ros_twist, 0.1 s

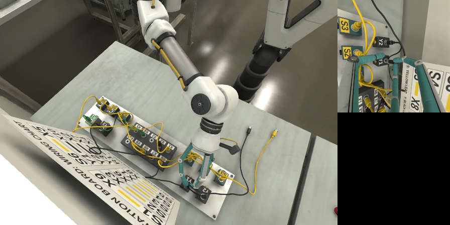R 708 -101 105, 67 10 -73, 66 -52 54, 25, tips 0 -37 200, 4 2 199, -9 11 201. Base. Camera 771 -139 688, -40 -22 -89, -46 89 -2

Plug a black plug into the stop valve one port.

twist: {linear: {x: 0.000, y: 0.007, z: -0.011}, angular: {x: 0.00, y: 0.00, z: 0.00}}
gripper: {position: 0.010}
thumb: {thumb_x: 0.000, thumb_y: 0.000, thumb_z: 0.000}
index: {index_x: 0.000, index_y: 0.000, index_z: 0.000}
middle: {middle_x: 0.000, middle_y: 0.000, middle_z: 0.000}
cmd_vel: {linear: {x: 0.000, y: 0.000}, angular: {z: 0.00}}
